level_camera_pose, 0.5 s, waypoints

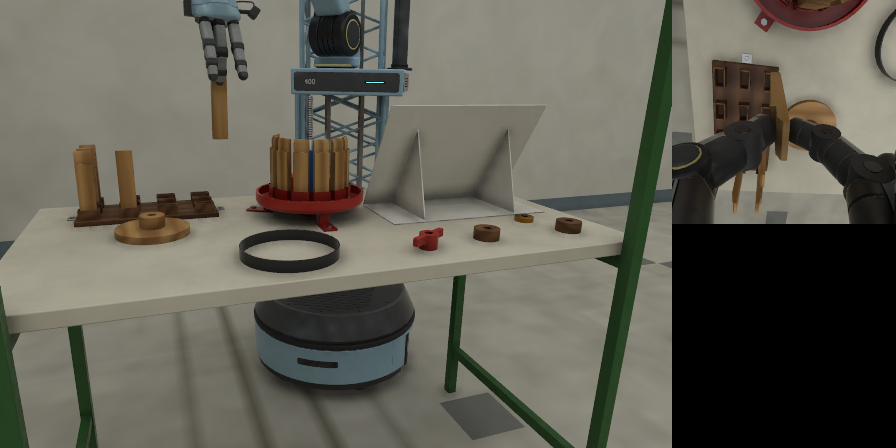R -262 0 1188, 3 100 -7, 41 -7 -91, 3, tips 0 -17 175, 30 102 174, 0 10 177, -30 95 176. Base. Camera 1063, 0 28 96, 100 -2 0
R435500547503600493541493409003t500500500i500500500m500500500r500500500 B500500500

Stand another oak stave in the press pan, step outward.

R459489566505600497571494430000t500513495i500507495m500480490
